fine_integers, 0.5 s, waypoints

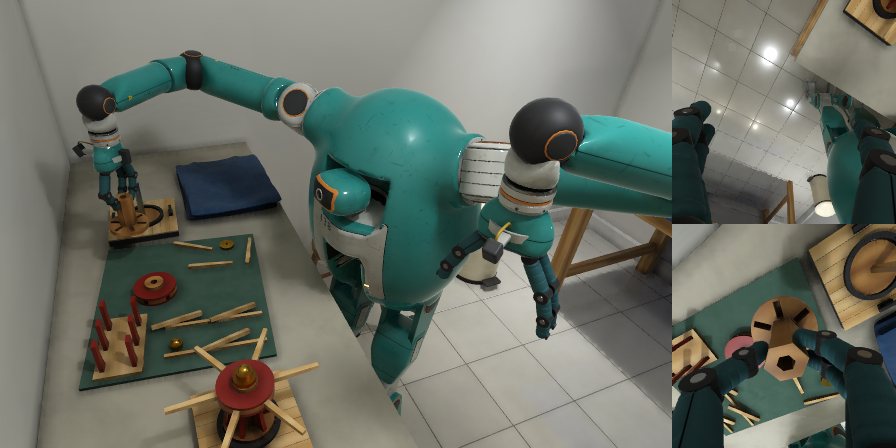R 391 -472 199, 0 -2 -100, -84 -54 2, 25, tips 0 -22 145, 12 17 146, -12 24 147. L 271 368 367, 0 0 -100, 0 -100 0, 126, tips 0 75 145, 12 -74 147, -12 -74 147. Base. Camera 769 502 792, -63 -53 -57, -66 75 4
39115,-47214,19940,27419,-14881,131,2486,0,-2168,14538,1151,1669,14615,-1151,2387,14672,27093,36818,36664,31408,18,18,12610,0,7515,14544,1151,-7404,14655,-1152,-7404,14655,0,0,0

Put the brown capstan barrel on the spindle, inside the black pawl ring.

33954,-54806,26318,26618,-16291,-10,1012,0,-950,14114,1151,819,14335,-1151,1124,14295,27084,36804,36665,31409,16,19,12610,0,7515,14544,1152,-7407,14654,-1151,-7407,14654,-1,12,0
